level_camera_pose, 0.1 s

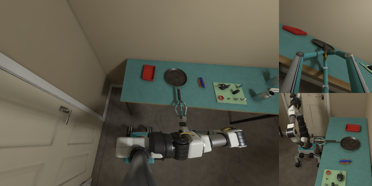R 399 1001 352, 5 0 100, 99 9 -5, 11, tips 0 -13 199, 9 7 199, -10 6 199. Base. Camera 1903, -1 91 41, 100 1 0
R600750338505500600599509495011t500500500i500500500m500500500 B500500500

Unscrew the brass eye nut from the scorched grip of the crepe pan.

R600750338505500600585447496000t500515495i483484491m520490491
